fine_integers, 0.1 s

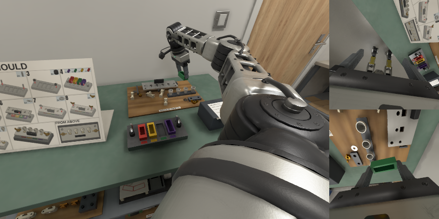R 403 -659 114, -14 -26 -96, 86 -51 1, 67. L 434 41 305, 0 0 -100, 0 -100 0, 110. Base. Head -53 40. Camera 90 -68 404, 46 -62 -64, -80 -60 0
40338,-65871,11371,25725,14695,-3846,6734,43411,4125,30476,31408,28,13,11000,0,0,0,-9320,6939

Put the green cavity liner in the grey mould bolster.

39719,-64167,11372,27032,12761,-4066,5524,43449,4115,30459,31409,26,16,11000,-22,4,-3,-9316,6937
